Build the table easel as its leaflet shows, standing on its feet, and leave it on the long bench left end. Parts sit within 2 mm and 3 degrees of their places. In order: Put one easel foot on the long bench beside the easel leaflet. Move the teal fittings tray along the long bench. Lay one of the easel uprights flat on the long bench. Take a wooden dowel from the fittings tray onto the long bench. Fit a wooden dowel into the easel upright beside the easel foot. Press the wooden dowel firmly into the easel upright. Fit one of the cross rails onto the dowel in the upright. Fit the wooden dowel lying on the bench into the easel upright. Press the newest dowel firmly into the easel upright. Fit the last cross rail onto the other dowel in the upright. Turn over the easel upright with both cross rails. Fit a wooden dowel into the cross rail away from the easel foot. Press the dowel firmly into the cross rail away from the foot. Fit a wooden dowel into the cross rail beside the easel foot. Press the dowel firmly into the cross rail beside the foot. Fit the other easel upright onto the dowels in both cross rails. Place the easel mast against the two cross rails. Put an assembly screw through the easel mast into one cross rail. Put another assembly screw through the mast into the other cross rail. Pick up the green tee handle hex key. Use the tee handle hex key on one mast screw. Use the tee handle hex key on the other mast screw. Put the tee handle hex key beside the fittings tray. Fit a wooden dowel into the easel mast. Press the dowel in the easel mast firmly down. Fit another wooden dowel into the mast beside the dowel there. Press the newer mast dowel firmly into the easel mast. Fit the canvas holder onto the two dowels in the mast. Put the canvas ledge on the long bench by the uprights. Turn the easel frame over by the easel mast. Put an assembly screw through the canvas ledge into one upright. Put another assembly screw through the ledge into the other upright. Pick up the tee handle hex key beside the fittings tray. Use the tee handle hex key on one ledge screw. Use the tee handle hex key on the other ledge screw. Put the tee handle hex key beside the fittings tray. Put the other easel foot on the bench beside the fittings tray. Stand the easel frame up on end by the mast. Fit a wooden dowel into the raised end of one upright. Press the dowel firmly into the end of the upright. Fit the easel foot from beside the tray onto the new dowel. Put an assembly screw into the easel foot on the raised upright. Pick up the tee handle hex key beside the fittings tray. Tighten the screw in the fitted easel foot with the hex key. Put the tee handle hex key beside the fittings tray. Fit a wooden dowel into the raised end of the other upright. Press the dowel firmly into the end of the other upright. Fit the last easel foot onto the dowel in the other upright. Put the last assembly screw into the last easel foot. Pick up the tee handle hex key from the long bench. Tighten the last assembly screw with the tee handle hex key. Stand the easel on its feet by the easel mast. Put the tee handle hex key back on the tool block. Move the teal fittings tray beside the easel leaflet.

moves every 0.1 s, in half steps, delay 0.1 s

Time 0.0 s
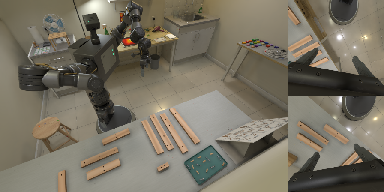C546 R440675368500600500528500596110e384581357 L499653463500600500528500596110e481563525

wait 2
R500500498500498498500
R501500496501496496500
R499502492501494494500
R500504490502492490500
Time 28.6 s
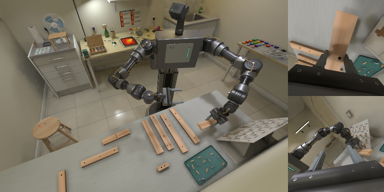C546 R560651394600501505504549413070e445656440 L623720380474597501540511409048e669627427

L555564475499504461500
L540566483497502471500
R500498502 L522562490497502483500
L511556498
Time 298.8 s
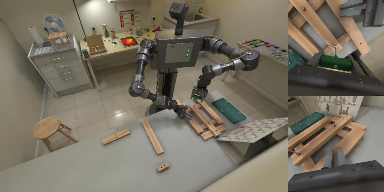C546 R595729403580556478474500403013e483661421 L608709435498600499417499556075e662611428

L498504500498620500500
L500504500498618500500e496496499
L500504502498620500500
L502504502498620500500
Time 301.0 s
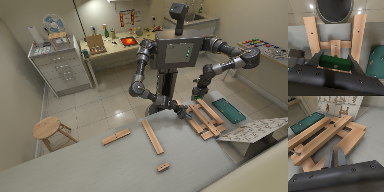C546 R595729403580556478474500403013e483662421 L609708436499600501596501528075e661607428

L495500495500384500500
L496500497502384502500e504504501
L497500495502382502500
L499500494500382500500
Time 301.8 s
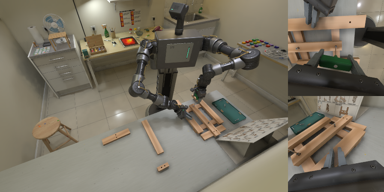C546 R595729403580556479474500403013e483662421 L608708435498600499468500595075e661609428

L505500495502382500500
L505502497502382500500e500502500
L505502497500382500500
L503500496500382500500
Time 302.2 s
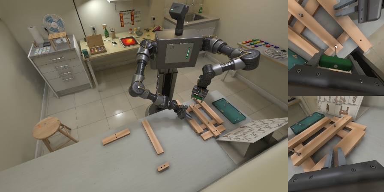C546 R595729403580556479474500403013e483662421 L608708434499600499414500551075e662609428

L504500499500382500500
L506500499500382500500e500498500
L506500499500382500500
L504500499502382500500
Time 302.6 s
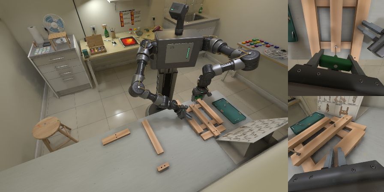C546 R595729403580556479474500403013e483661421 L609708434500600498407500463075e662610428

L504500501502382500500
L504500503500382500500e500502500
L501500504500382500500
L499500504500382500500
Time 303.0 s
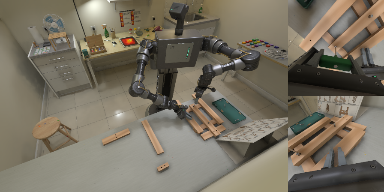C546 R595729403580556479474500403013e483662421 L610708435501600499454500411075e662611428

L499500504502380500500
L499502504502382500500e502504500
L500502502500388500500
L500500500500428500500
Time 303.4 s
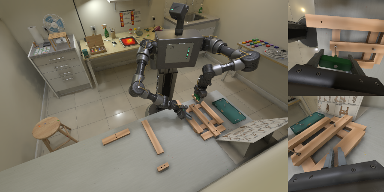C546 R595729403580556479474500403013e483662421 L610708436501600501542500409075e663612428

L500500500500470500500
L500500500500494500500
hold
L500500498
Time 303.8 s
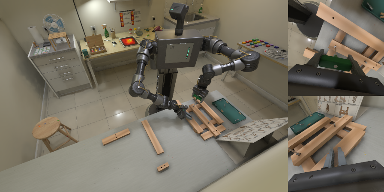C546 R595729403580556479474500403013e483662421 L610708436501600500561500421075e663612428

hold
L498498498
hold
L496502497
L498506498
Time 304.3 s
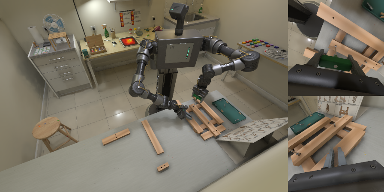C546 R595729403580556479474500403013e483662421 L609708436501600500561500421075e662612428

L500508500
L500506498500524500500
L501504496500566500500e496498499
L501504494500602500500
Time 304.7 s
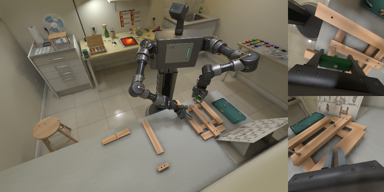C546 R595729403580556478474500403013e483662421 L609709436501600500545500411075e662613428

L501502494500616500500
L501502494500620500500e500494500
L501504494498620500500
L499504494498620500500
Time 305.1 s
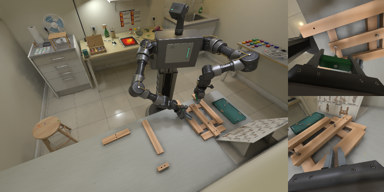C546 R595729403580556478474500403013e483662421 L609709435501600500477500403075e662612428

L497504493498620500500e496496499
L497506493498620500500
L497506495498620500500
L497506495498620500500e496498499
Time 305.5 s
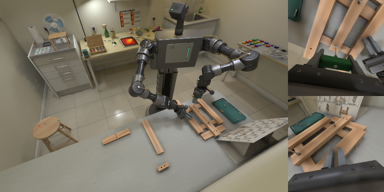C546 R595729403580556478474500403013e483662421 L609709435500600498414500449075e661611428

L495506495498620500500
L494506497498620500500
L494506497498620502500e500500500
L496506499498622502500
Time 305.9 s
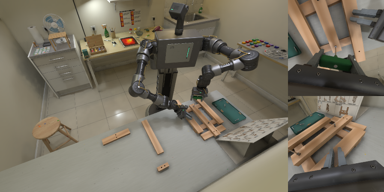C546 R595729403580556478474500403013e483662421 L608710435499600498407500537075e661611428

L496506499500622502500
L496506499498622502500
L498506502500620502500e496498501
L498506502498620502500
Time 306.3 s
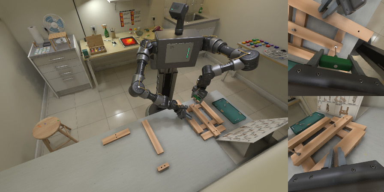C546 R595729403580556478474500403013e483661421 L608710435498600499454500589075e661610428

L498506502498620502500
L500506502500620500500
L500506502500620500500e494498499
L500506502500622502500
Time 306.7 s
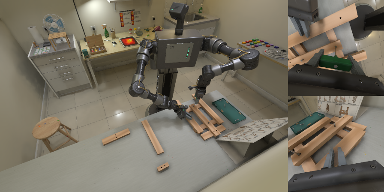C546 R595729403580556478474500403013e483662421 L608710436498600501542500591075e660609428

L502504502500622502500
L502504502500620502500e494496501
L502504500500620500500
L500504500500596500500
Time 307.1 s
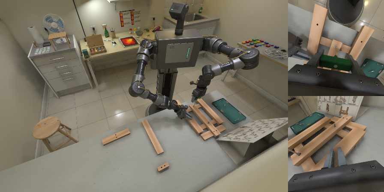C546 R595729403580556478474500403013e483662421 L608710436499600501595500532075e659607428

L498504500502552500500
L498504500502518502500
hold
L498504500
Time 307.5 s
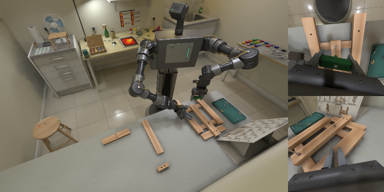C546 R595729403580556479474500403013e483662421 L608710436500600501600500510075e659607428

hold
L498502500500500502500
L498498500500498502500
L498494500
L498490498502490502500
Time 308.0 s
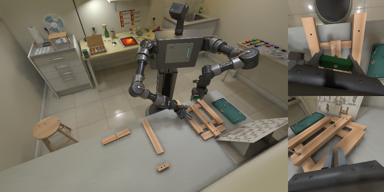C546 R595729403580556479474500403013e483662421 L608710437500600501599500510075e659607428

L496492497502454502500
L496498497502412500500
L496502497502390500500e498502500
L497502495500384500500
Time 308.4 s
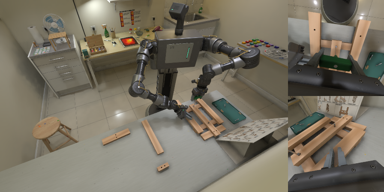C546 R595729403580556478474500403013e483662421 L608708436498600501592501539075e660607428

L497500495500382500500
L497500495500382500500
L499500494500384500500
L499500494500384500500e504500499
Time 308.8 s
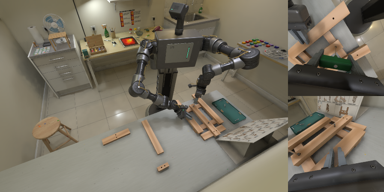C546 R595729403580556478474500403013e483661421 L607709436498600500526501597075e660608428

L501500494502382502500
L503500494502382500500
L503500494502382500500e502500500
L503500494500382500500
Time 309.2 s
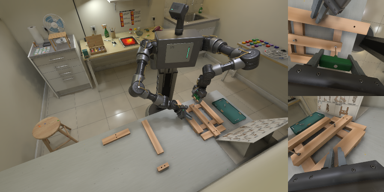C546 R595729403580556479474500403013e483661421 L607709435497600499457500590075e661609428

L505500495500382500500
L505500497500382500500
L505500497502382500500e498500500
L505500497502382500500
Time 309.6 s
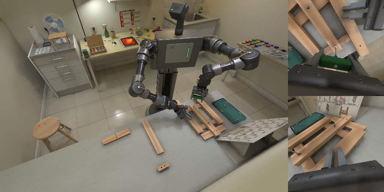C546 R595729403580556479474500403013e483662421 L608708434499600498405499531075e661610428

L507500497502382500500
L506500501500382500500e500502500
L506500501500382500500
L504500501500382500500
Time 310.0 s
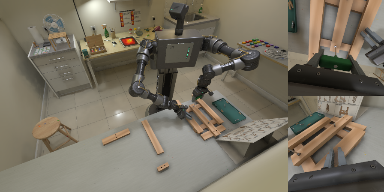C546 R595729403580556479474500403013e483662421 L609708434500600498412499452075e662610428

L502500502502382500500e504502499
L502500502502382500500
L502502502502382500500
L501502504502380500500e504504501
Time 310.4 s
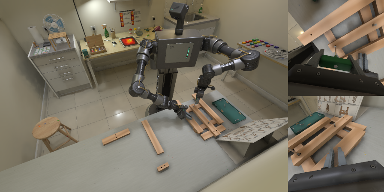C546 R595729403580556479474500403013e483661421 L610708435501600499484499401075e662611428

L499502504502382500500
L497500504500392500500
L496500501500428500500
L498500500500468500500
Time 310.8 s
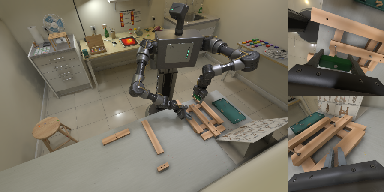C546 R595729403580556478474500403013e483662421 L609709436501600500551500414075e662612428

hold
hold
hold
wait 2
L502502498
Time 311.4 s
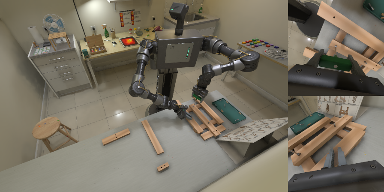C546 R595729403580556479474500403013e483662421 L609709436501600501562500422075e662612428

L502506498
L502508500
L500508498500506500500
L500504498500544500500e496498499
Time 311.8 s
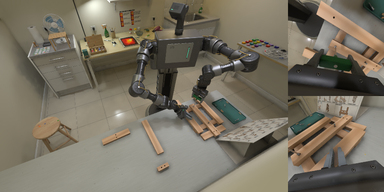C546 R595729403580556479474500403013e483662421 L609709436501600500562500422075e662613428

L503504496500586500500
L503502494500612500500e494492501
L501506494500618500500
L501506494500618498500
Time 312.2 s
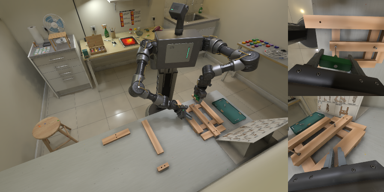C546 R595729403580556478474500403013e483662421 L610710436501600500499500400075e662612428

L499508494498620498500
L499506494498620500500e494496499
L499504494498618500500
L497504493498620500500
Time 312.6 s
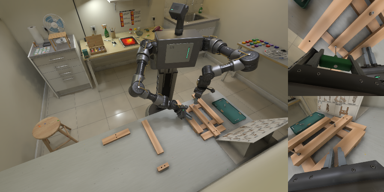C546 R595729403580556478474500403013e483662421 L609710435500600498427499432075e662611428

L495504493498622498500
L495504495498622500500e494496499
L495506495498620500500
L496504497498622502500
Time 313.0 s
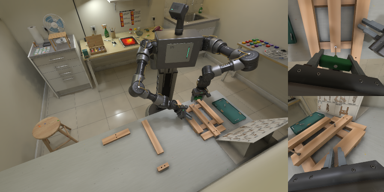C546 R595729403580556479474500403013e483661421 L609710434499600499400499496075e661611428

L496504497498620502500
L496504499498620502500e494496501
L496504499498622500500
L496504501498622500500
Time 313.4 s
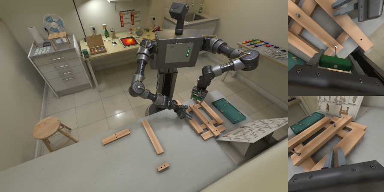C546 R595729403580556478474500403013e483661421 L608710435498600499429499570075e661610428

L498504502498622500500
L500504502498620502500e496496501
L500504502500622502500
L500504502500620500500
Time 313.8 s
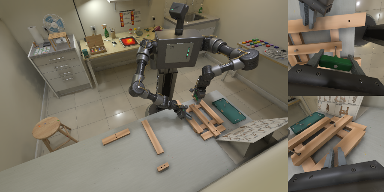C546 R595729403580556478474500403013e483662421 L608711436498600500513500599075e660609428

L500504500500620500500
L502504500500622500500e494496499
L502504500500622502500
L502504500498622502500
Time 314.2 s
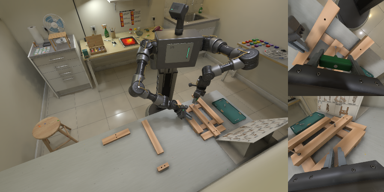C546 R595729403580556478474500403013e483661421 L608711436499600502581500559075e660608428

L502504500498614500500e492494499
L502504498500576500500
L500504498
hold
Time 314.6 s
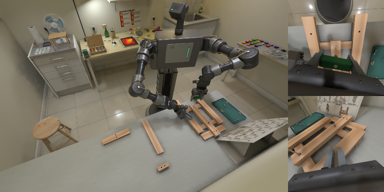C546 R595729403580556479474500403013e483662421 L608711436500600502599500510075e659607428

L498504500500504500500
hold
hold
L498500498500500502500
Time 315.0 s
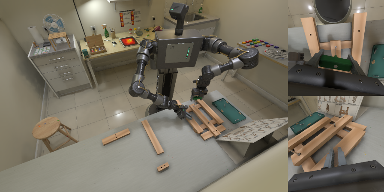C546 R595729403580556479474500403013e483662421 L608711437500600501600500509075e658607428

L498496500500498502500
L498492500
L498490500502490500500
L496494497502454502500
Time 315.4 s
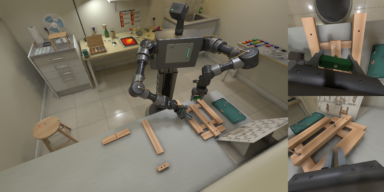C546 R595729403580556479474500403013e483662421 L608710437500600501599500511075e658606428

L496498497500412502500
L497500495500388500500e500502500
L497500495502384500500
L497500495502384500500
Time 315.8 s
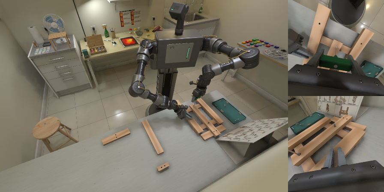C546 R595729403580556478474500403013e483662421 L608709436498600501577501564075e659607428

L499500496500382500500e506504499
L499500494500382500500
L499500494500382500500
L499500494500382500500e498502500
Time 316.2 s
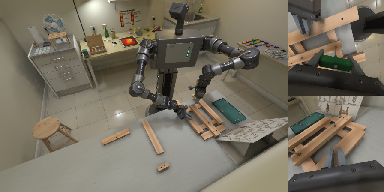C546 R595729403580556479474500403013e483661421 L607709435498600500497500600075e660608428

L501500494500382500500
L503500494500380500500
L503500492502382502500e500500502
L503500494502382502500
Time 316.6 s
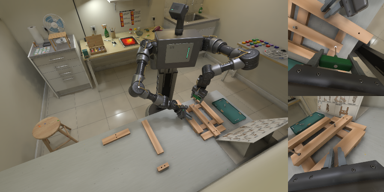C546 R595729403580556479474500403013e483662421 L608709435498600498432500573075e660609428

L505500497500382500500
L504500499500382500500
L504502499502382500500
L504502499502382500500e502502498
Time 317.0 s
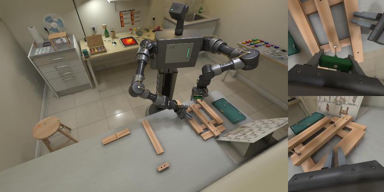C546 R595729403580556479474500403013e483662421 L608709434499600497400499501075e661609428

L506502499502382500500
L504500499500382500500
L506500501500382500500e502502500
L504500503502382500500
